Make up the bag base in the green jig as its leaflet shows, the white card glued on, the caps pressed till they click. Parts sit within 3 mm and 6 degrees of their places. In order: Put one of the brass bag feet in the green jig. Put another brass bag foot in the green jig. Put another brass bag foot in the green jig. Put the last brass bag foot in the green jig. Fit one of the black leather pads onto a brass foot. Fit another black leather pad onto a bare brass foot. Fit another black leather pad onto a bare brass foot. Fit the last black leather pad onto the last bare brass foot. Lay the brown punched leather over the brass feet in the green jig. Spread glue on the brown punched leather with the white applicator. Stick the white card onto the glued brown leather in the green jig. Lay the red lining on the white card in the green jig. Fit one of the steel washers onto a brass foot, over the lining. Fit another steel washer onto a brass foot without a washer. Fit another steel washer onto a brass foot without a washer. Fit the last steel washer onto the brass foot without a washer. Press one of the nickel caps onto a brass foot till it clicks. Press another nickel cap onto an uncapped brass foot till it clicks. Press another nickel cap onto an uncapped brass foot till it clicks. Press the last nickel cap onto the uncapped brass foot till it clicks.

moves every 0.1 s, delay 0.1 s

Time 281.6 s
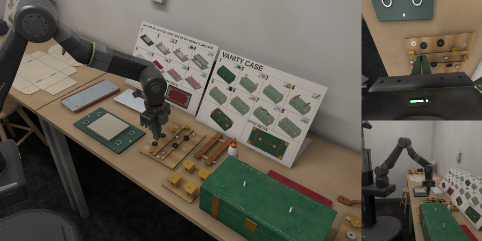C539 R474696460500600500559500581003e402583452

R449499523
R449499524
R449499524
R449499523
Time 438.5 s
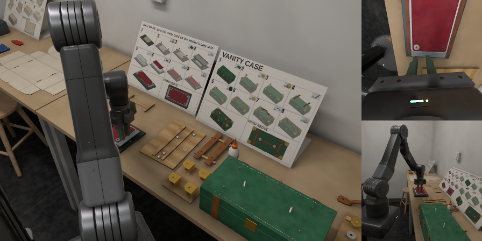C539 R449699463500600500552500586021e444568405

R556499492500503500500
R556499492500502500500
R556500492500502499500
R556500492500503499500
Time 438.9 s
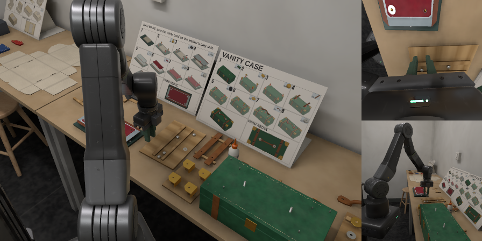C539 R473699460499600500555500584021e456567405

R555500492
R554499493500502499500
R546502494500502499500
R530510495
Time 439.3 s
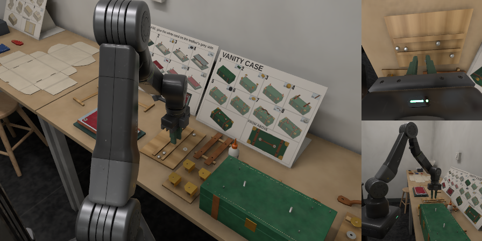C539 R497699457500600500558500582021e468568405

R515513497
R505507499
R501501499500501500500
hold
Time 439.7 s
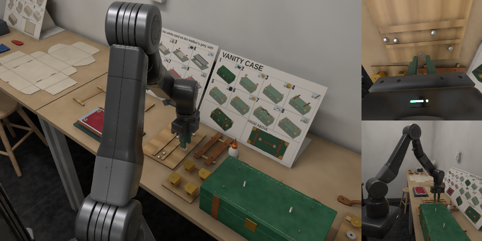C539 R503703456500600500558500581021e473570408

hold
R499505498500498499500
R499510498500497499500
R500512499501498500500
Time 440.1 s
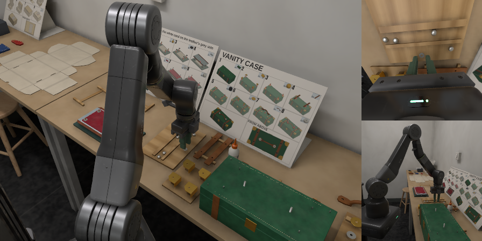C539 R502704456500600500557500582021e473571408

R500511499
R500508499
R500505499
hold
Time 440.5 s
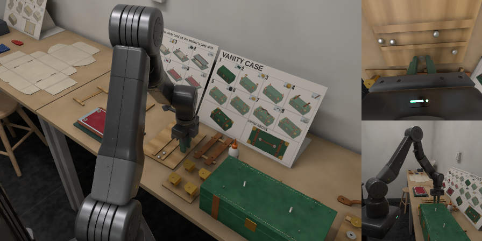C539 R503709456500600500556500583021e474573411

hold
R500501499500500500491
hold
hold
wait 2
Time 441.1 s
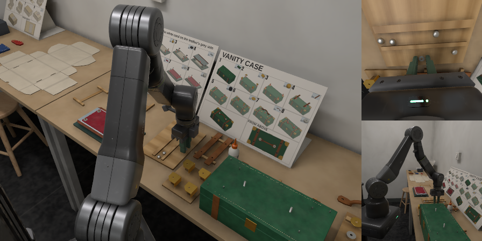C539 R502709456500600500556500583018e474573412

R500501498
R500496498
R499486498
R491477503
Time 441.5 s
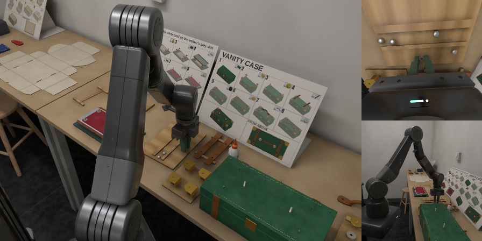C539 R503708456500600500556500583015e474573411

R477474509
R464481514
R456490517
R452497519
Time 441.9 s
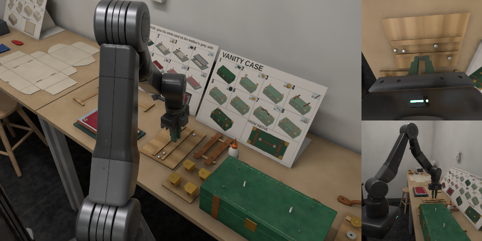C539 R491699460500600500556500583015e468569407

R451500520
R452500520
R452500519
R452499519
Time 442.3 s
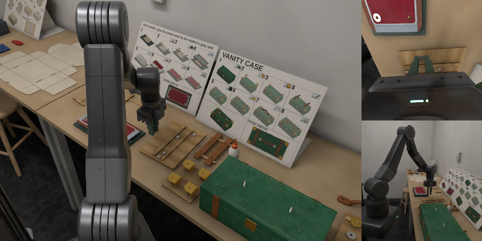C539 R470699469501600500556500583015e457570409

R454499518
R463502515
R476507510
R488507505
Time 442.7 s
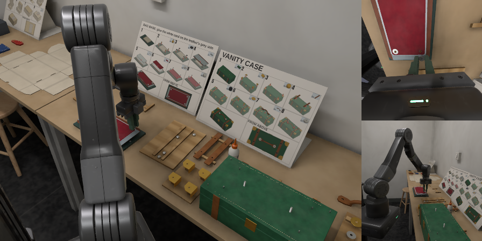C539 R452699477501600500556500583015e447573413

R495504501
R499500499
hold
hold
hold
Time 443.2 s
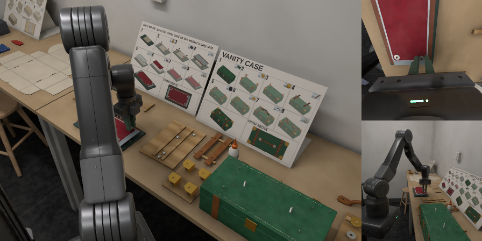C539 R450701478500600500556500583015e445575414

hold
R501500499
R501502499
R501504499
R500505499
R500505499
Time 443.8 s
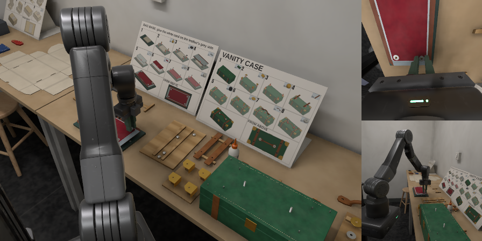C539 R451702478500600500556500583015e445575415

R500505499
hold
R500501499
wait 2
R500499499
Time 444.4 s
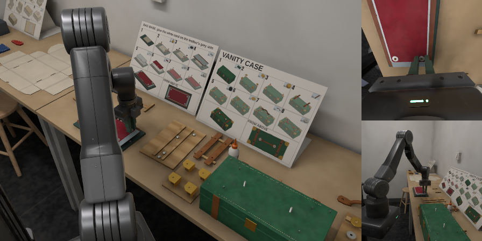C539 R450704478500600500556500583015e445576416

hold
hold
hold
R501500499500500500504
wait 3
R501498499
